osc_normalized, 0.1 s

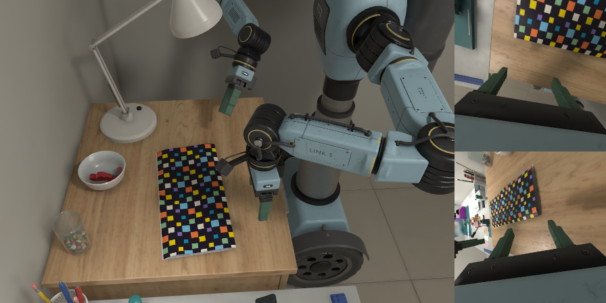R 370 141 100, 41 58 -71, 14 -81 -58, 70. L 316 458 108, 1 0 -100, 9 -100 0, 90. Camera 422 1000 813, -5 -70 -71, -100 6 0

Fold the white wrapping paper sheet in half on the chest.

[-0.002, -0.005, 0.003, 0.000, 0.000, 0.000, -0.27, 0.000, 0.000, 0.000, 0.000, 0.000, 0.000, -0.64]
